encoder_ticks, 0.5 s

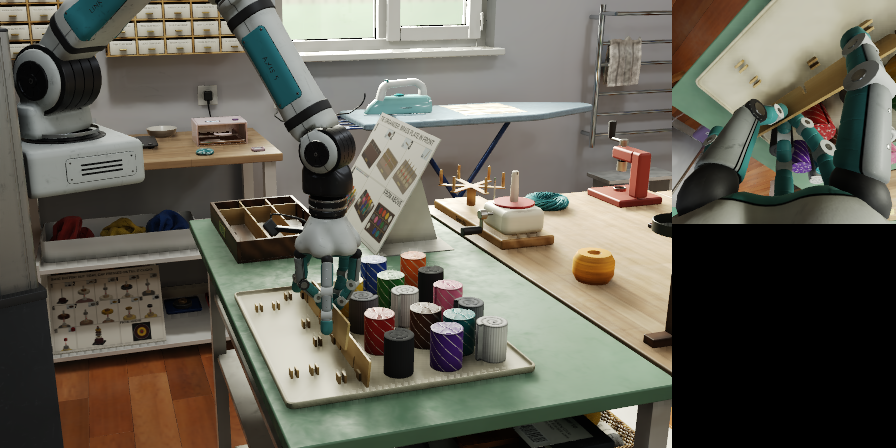R joints 61 43 104 0 33 -41, 315 -455 906, 0 0 -100, 94 -33 0, 0, tips 0 -6 145, 90 -29 145, 6 7 147, -5 7 147, -90 -29 145. Torso joints 780. Base. Camera -382 -1441 1396, 56 78 -28, 81 -59 -1
2739,2540,3234,2047,2421,1577,0,0,-6,145,90,-29,145,6,7,147,-5,7,147,-90,-29,145,780,0,0,2048

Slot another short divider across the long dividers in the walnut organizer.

2692,2458,3330,2057,2405,1592,18,0,17,127,89,-29,145,-10,-13,128,10,-14,128,-90,-29,145,780,0,0,2048
